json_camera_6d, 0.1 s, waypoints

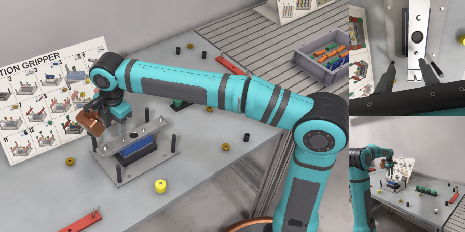R -183 38 1208, -4 70 72, 78 47 -41, 50. Base. Camera 1031, 4 -70 -72
{"arm": {"position": [-0.183, 0.038, 1.208], "rotation": [0.625, -0.541, 0.563, 0.780, 0.470, -0.413], "gripper": 0.050}, "base": [0.000, 0.000, 0.000]}

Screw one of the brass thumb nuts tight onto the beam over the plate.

{"arm": {"position": [-0.245, 0.044, 1.191], "rotation": [0.403, -0.639, 0.655, 0.914, 0.320, -0.250], "gripper": 0.050}, "base": [0.000, 0.000, 0.000]}
